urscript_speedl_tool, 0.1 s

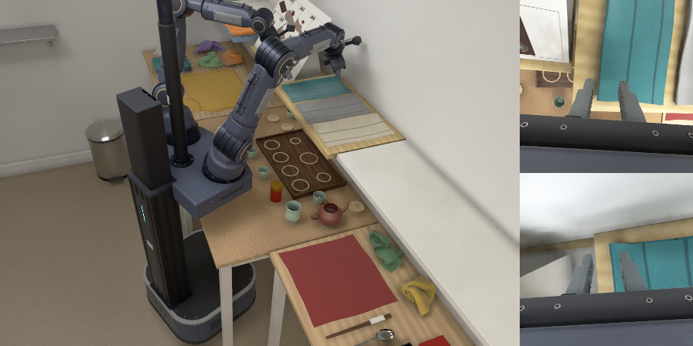R 320 742 1492, 26 81 52, 31 44 -84, 33. L 127 740 1431, 45 89 -1, 34 -18 -92, 31. Base. Camera 1993, 2 65 76, 100 -3 0

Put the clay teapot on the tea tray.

speedl(in_tool([-0.003, 0.014, -0.057, -0.12, 0.13, -0.01]), a=5) # right
rq_move(164) # right
speedl(in_tool([-0.030, -0.055, -0.059, 0.12, 0.07, -0.01]), a=5) # left
rq_move(184) # left
set_base([0.000, 0.000, 0.00])
